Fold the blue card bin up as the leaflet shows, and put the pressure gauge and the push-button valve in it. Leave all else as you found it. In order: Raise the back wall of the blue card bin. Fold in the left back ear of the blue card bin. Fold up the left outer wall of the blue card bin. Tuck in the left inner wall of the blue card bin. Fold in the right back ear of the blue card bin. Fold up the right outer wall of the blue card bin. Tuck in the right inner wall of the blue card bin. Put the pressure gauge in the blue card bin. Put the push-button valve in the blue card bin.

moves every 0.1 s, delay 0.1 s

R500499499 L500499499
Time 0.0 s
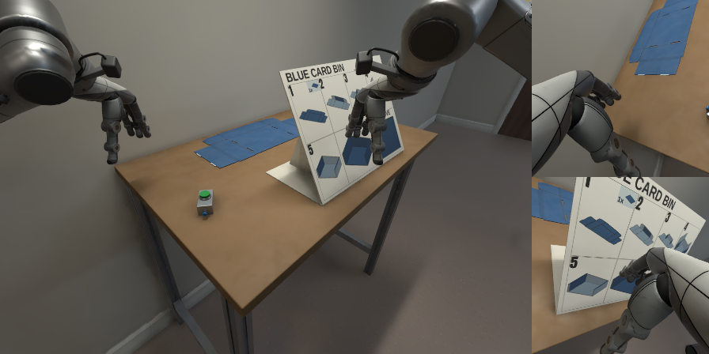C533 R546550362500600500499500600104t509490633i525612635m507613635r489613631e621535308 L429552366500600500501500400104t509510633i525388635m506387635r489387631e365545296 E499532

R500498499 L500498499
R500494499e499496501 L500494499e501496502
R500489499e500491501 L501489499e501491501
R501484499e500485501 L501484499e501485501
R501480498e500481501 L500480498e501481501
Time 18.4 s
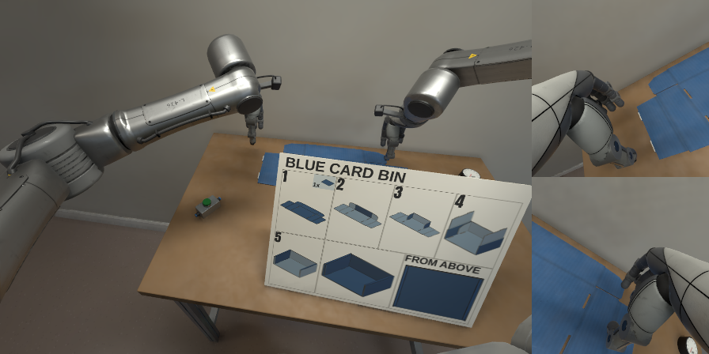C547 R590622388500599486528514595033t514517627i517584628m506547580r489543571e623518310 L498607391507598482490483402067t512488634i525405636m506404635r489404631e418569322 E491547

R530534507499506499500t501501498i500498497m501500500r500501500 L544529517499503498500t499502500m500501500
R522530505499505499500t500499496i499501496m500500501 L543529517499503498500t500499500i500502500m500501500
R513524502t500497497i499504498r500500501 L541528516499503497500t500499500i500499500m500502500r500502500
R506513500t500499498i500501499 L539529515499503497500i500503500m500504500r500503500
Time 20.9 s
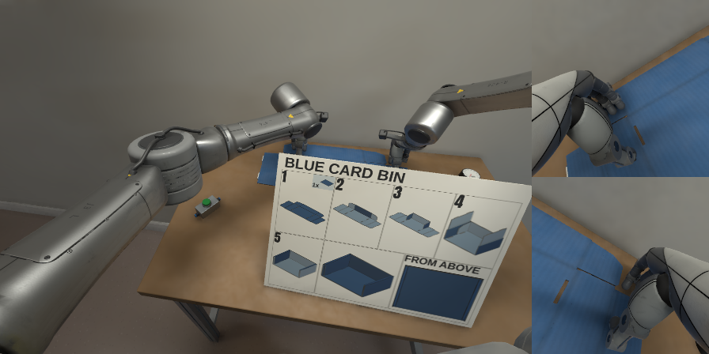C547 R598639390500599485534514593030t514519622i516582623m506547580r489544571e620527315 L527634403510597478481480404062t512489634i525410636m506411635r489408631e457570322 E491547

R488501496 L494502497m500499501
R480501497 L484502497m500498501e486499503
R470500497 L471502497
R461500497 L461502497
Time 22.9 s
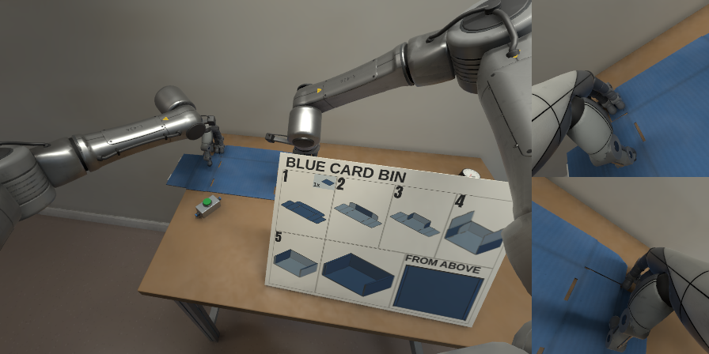C547 R522638386500599484534514593031t514519622i516583624m506547580r489544571e576529341 L453634400511597478481480404064t512489634i525410636m506408636r489409631e394571312 E491547

R493489504499499501500 L489491495m500498500
R491486511498499502500i500499500 L485487489
R481487519496498503500i500499499 L472489481m500502499
R470492527494498504500 L458494475
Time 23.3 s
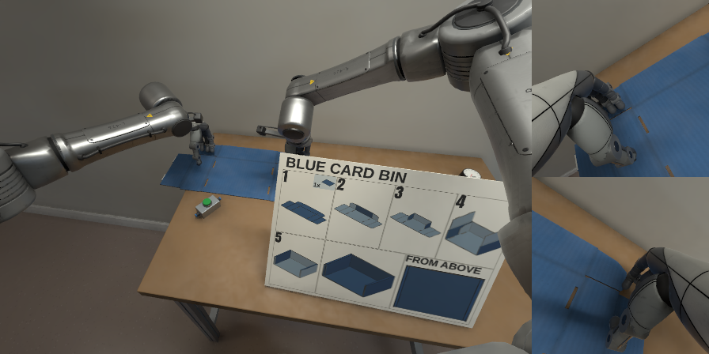C547 R516633392498598480532519593030t514519622i516582624m506547580r489544571e573529341 L444630394510597478481480404064t512489634i525410636m506408635r489409631e386569308 E491547

R465496533493497505500 L450499472m500502500
R463497535493497506500 L450501471e463494469
R466497533494497505500 L455501473e468492471
R470498529495498505500 L461500476
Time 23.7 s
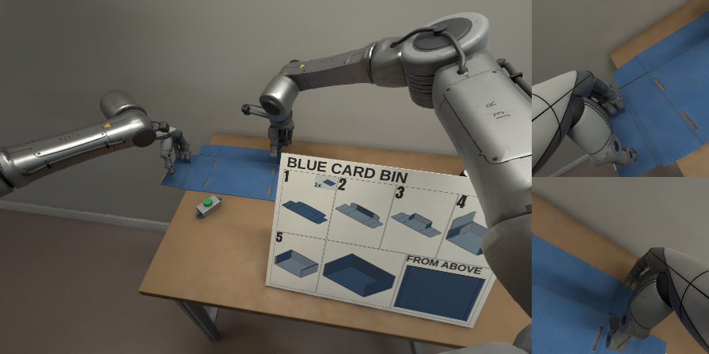C547 R504632404494595470527530591030t514519622i516582623m506547580r489544571e562540344 L427631385511597478481480404063t512489634i525410636m506409636r489409631e371567295 E491547

R479498520496499504500 L472500482
R491499509 L487499491
hold
hold
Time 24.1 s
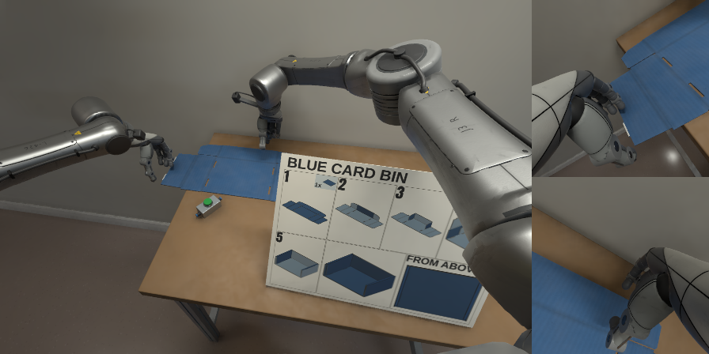C547 R498632410491594466525535590030t514519622i516582623m506547580r489544571e555546344 L420631380511597477481480404063t512489634i525410636m506409636r489409631e366566290 E491547

hold
hold
hold
hold
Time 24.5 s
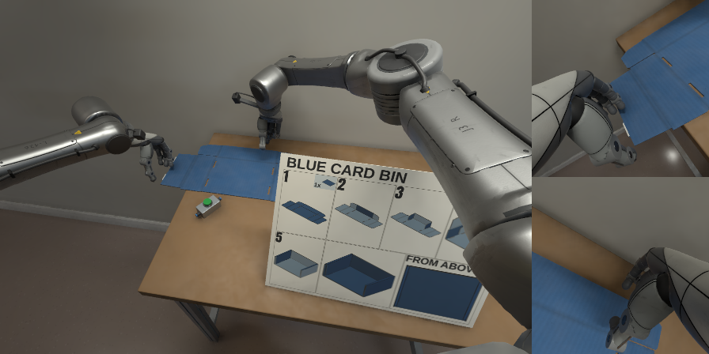C547 R498632410491594467525534590030t514519622i516582623m506547580r489544571e555546344 L420631380511597477481479404063t512489634i525410636m506409636r489409631e366566290 E491547

hold
R504506500 L505506502
R506512501 L507515504500499501500
R505513500500499500500 L506523503
R502507497 L502523500
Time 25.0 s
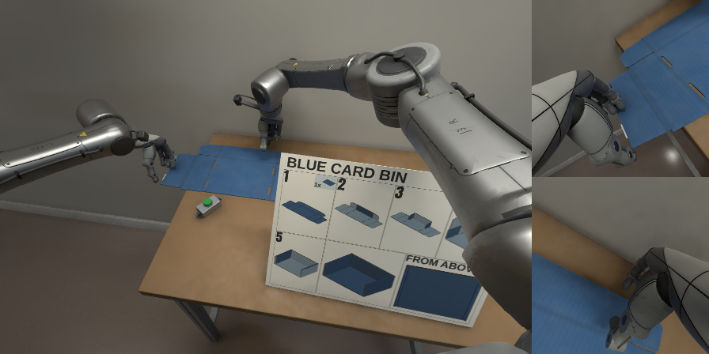C547 R499635410491594467525535590030t514519622i516582623m506547580r489544571e555548345 L421635382510597477482479404063t512489634i525410636m506409636r489409631e368569292 E491547

R500502491 L501516498
R499499485
R498498482
R498499483 L500496499
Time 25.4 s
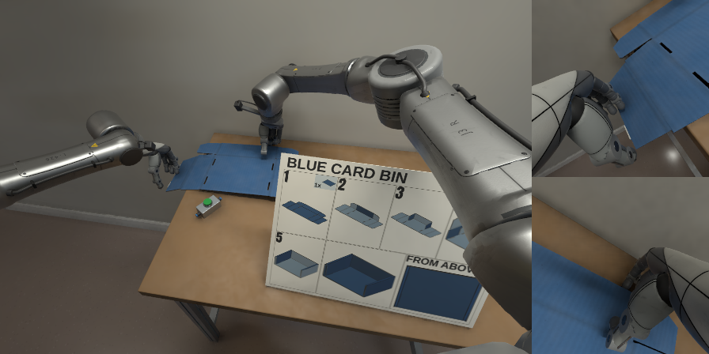C547 R499637406491594467524534591030t514519622i516582623m506547580r489544571e558546344 L422641382510597477482479404063t512489634i525410636m506409636r489409631e369572291 E491547

R500499489 L500483499i500499499
Rt500501500i500499500 L503470499t500501500i501498499m500499500r500499500
R501499498498500501500t500503500i500497500 L513469499502501500500
R501499499496500501500t500508499i501492498m500500497r500500498 L524478498504501499500t500502500i500498500m500498500r500498500
